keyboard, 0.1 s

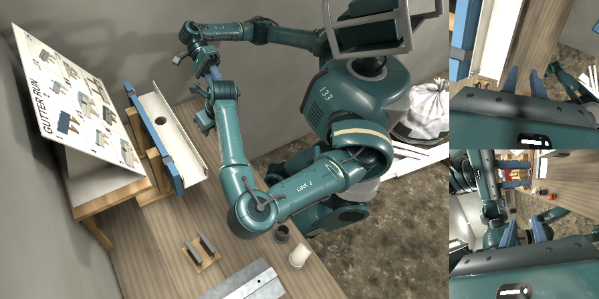R -15 683 742, 45 39 -80, -38 90 23, 30. L -38 731 614, -17 95 25, 81 -1 58, 26. Base. Camera 1043, 0 80 59, 100 0 0

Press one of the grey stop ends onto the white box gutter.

B -1 2 3.0
